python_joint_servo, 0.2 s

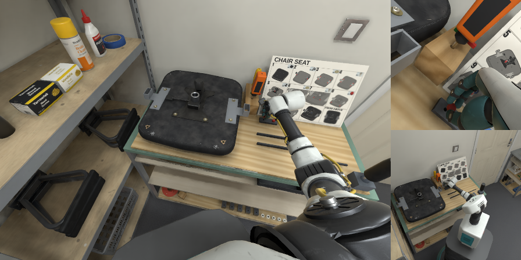R joints 19 42 72 30 -57 15, 504 -577 61, 1 -1 -100, 91 -41 1, 8, tips 15 36 124, 24 58 126, 6 58 125, -10 42 56, -22 41 51. Torso joints 381. Base. Head -20 50. Camera 72 -32 677, 59 -22 -78, -34 -94 0
arm.servo_j([0.328, 0.731, 1.264, 0.528, -1.003, 0.255])
arm.gripper.move(0.008)
arm.move_thumb(0.015, 0.036, 0.124)
arm.move_index(0.024, 0.058, 0.126)
arm.move_middle(0.006, 0.058, 0.125)
arm.move_ring(-0.010, 0.042, 0.056)
arm.move_little(-0.022, 0.041, 0.051)
torso.move(0.381)
base.move(0.000, 0.000, 0.000)
head.move(-0.348, 0.873)

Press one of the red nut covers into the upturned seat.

arm.servo_j([0.331, 0.731, 1.263, 0.529, -1.004, 0.253])
arm.gripper.move(0.000)
arm.move_thumb(0.016, 0.044, 0.121)
arm.move_index(0.023, 0.054, 0.125)
arm.move_middle(0.006, 0.055, 0.123)
arm.move_little(-0.021, 0.041, 0.051)
